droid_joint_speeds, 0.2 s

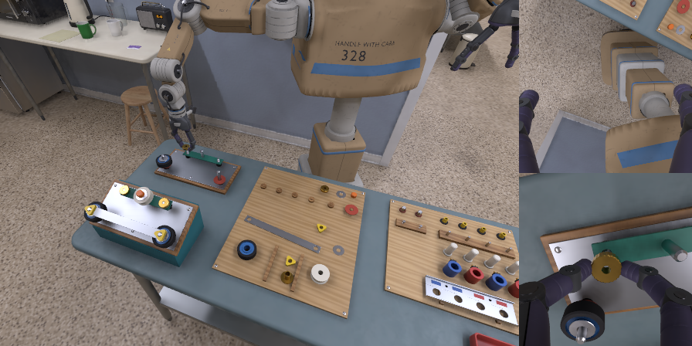R joints 88 118 -123 95 -56 -2 16, 48 -638 951, 0 0 -100, 64 76 0, 23, tips 0 -19 146, 0 20 146. L joints 148 27 -102 114 -84 53 -96, 282 200 1341, 0 0 -100, 0 -100 0, 126, tips 0 75 146, 0 -74 147. Torso joints 669. Base. Camera 915 -449 1653, -70 8 -71, 11 99 0

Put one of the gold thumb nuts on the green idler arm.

[0.00, 0.01, 0.00, 0.05, 0.00, -0.03, 0.03, 0.93, 0.000, 0.000, 0.000, 0.000, 0.000, 0.000, 0.00, 0.00, 0.00, 0.00, 0.00, 0.00, 0.00, 0.00, 0.000, 0.000, 0.000, 0.000, 0.000, 0.000, 0.000, 0.000, 0.000, 0.00]
